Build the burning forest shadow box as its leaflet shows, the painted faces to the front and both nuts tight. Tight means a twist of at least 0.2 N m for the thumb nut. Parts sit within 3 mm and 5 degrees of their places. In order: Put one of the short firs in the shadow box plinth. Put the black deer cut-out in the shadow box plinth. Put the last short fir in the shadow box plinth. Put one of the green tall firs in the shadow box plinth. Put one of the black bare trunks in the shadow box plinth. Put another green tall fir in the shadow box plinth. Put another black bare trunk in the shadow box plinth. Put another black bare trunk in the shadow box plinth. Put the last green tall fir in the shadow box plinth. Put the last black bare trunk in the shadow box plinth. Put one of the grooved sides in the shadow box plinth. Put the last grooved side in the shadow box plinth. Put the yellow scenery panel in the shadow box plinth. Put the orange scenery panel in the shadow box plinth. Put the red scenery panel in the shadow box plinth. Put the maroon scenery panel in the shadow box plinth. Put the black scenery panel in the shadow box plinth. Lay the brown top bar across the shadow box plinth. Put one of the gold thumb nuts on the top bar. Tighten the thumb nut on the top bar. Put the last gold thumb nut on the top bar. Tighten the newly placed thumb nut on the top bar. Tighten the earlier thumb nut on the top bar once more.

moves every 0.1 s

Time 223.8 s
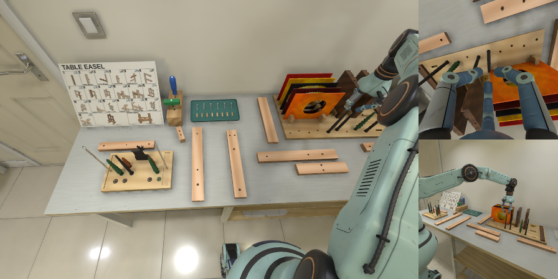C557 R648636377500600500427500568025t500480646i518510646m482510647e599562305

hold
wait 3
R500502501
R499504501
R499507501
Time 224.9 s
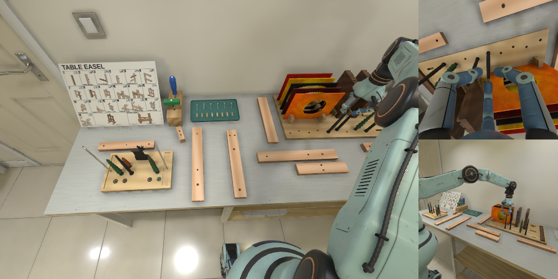C557 R648642377500600500427500568025t500480646i518510646m482510647e600564306

R499510499
R500507500
R501504501
hold
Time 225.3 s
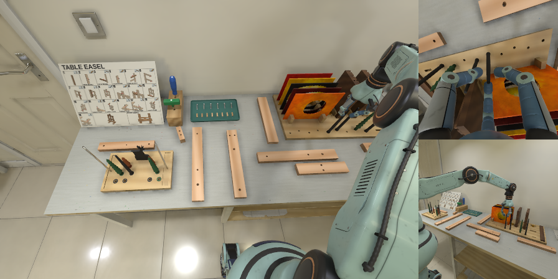C557 R648645377500600500427500568025t500480646i518510646m482510647e600565307

R500501500
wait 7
Rt500502500i498499500m502499499
Rt500504498i496497498m506496497
Rt500502500i498499500m502499499
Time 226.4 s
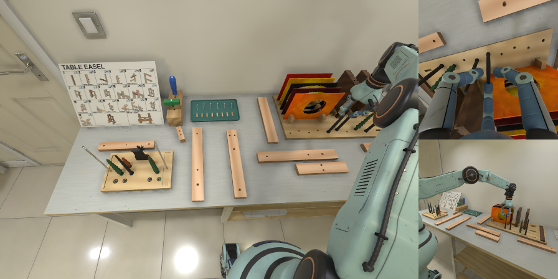C557 R648645377500600500427500568019t500482646i515509645m485508646e600565307

R499500500t500504499i495497498m506497498
Rt500501501i499500501m501500501
Rt500503501i498499501m502499501
Rt500503501i498499502m501499502
Rt500504501i497498501m503498501
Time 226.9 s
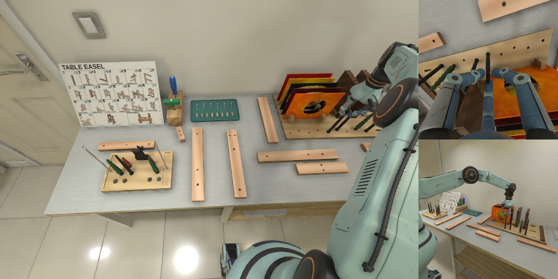C557 R647645377500600500427500568014t500485647i514508646m487508646e600564307

Rt500505500i496498500m504497500
Rt500505500i495497500m505497500
Rt500506500i495497500m505497500
Rt500502500i497498500m501500500
